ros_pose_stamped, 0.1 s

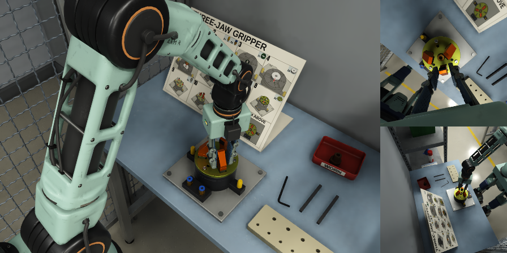R 446 1 123, 0 0 -100, 87 -50 0, 32. Base. Camera -28 -317 867, 50 45 -74, 67 -74 1
pose: {position: {x: 0.4464, y: 0.0012, z: 0.1235}, orientation: {x: 0.866, y: 0.500, z: 0.001, w: 0.000}}
gripper: {position: 0.0320}
base: {forward: 0.0000, left: 0.0000, turn_left: 0.000}

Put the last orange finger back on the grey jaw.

pose: {position: {x: 0.4464, y: 0.0013, z: 0.1295}, orientation: {x: 0.866, y: 0.500, z: 0.001, w: 0.000}}
base: {forward: 0.0001, left: 0.0000, turn_left: 0.000}
